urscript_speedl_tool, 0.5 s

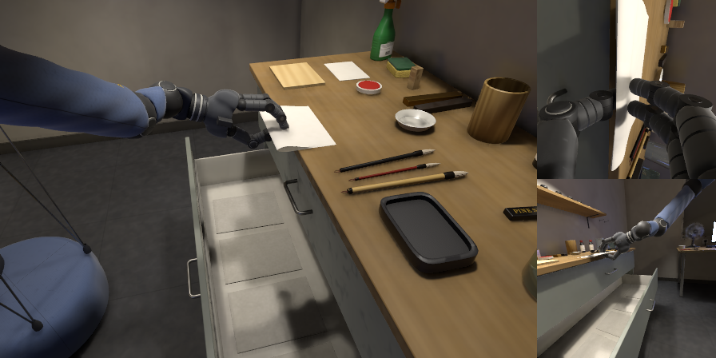R 13 414 738, 90 37 21, 36 -93 9, 3, tips 0 -13 175, 15 12 176, -15 12 177. Camera 890, -1 61 79, 100 2 0

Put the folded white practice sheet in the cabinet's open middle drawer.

speedl(in_tool([-0.001, -0.042, -0.112, 0.15, 0.00, 0.00]), a=5)
rq_move(255)
set_thumb([0.000, -0.003, 0.003])
set_index([0.000, 0.000, 0.000])
set_middle([0.000, 0.000, 0.000])
